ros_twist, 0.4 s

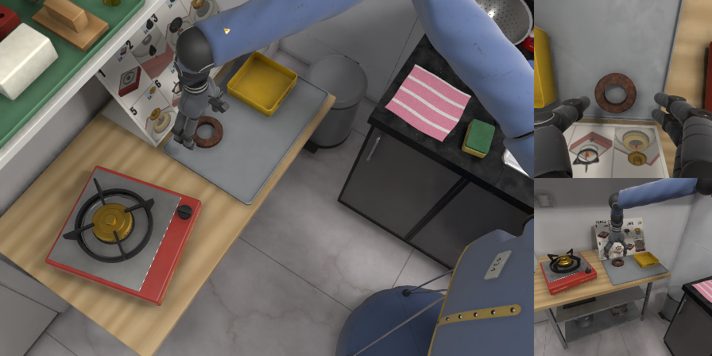R 900 -167 80, 0 1 -100, 13 99 1, 105, tips 0 -67 177, 15 61 178, -15 61 178. Base. Camera 502 388 1262, 14 -38 -91, -90 -43 4

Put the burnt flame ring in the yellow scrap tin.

twist: {linear: {x: -0.005, y: -0.036, z: -0.028}, angular: {x: -0.01, y: -0.01, z: -0.03}}
gripper: {position: 0.103}
thumb: {thumb_x: 0.000, thumb_y: 0.010, thumb_z: 0.000}
index: {index_x: 0.000, index_y: 0.006, index_z: 0.000}
middle: {middle_x: 0.000, middle_y: 0.006, middle_z: 0.000}
cmd_vel: {linear: {x: 0.000, y: 0.000}, angular: {z: 0.000}}
